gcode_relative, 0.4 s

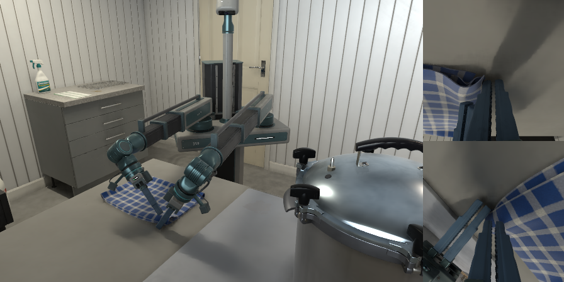R 678 -412 38, 47 48 -74, -87 9 -49, 4. L 717 -409 16, -23 -50 -84, 91 -41 0, 4. Camera 1536 -403 597, -92 18 -35, 20 98 -1

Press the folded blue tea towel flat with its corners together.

T1 G91 G1 X-0.4 Y-2.0 Z-8.7 A-2.2 B2.6 C-0.1 S7.1
T2 G91 G1 X0.0 Y0.0 Z0.0 A0.0 B0.0 C0.0 S7.1
